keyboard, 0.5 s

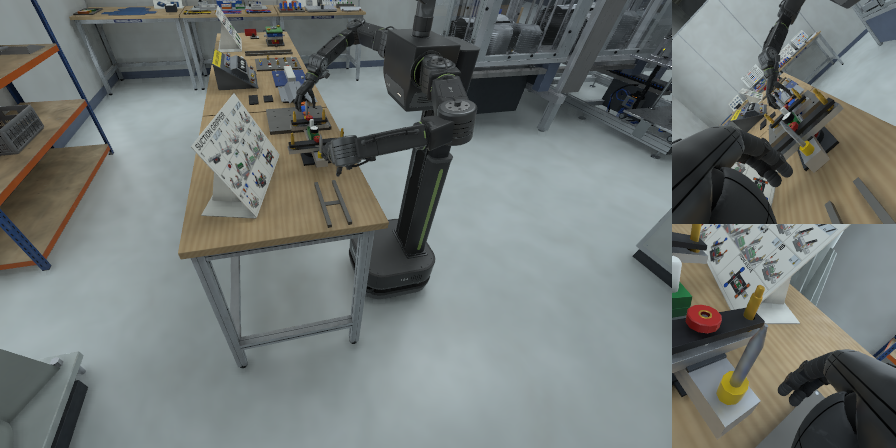R -125 593 1462, 11 98 -17, -83 0 -56, 64, tips 12 1 104, 20 78 105, 5 77 105, -9 34 55, -18 32 50. L 11 524 849, -8 94 33, 23 34 -91, 52, tips 13 -7 105, 20 -71 106, 6 -72 105, -9 -34 55, -18 -33 50. Base. Camera 1595, 1 67 74, 100 -2 0

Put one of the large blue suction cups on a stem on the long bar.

R> d4 f20 w25 i7 q12 j6
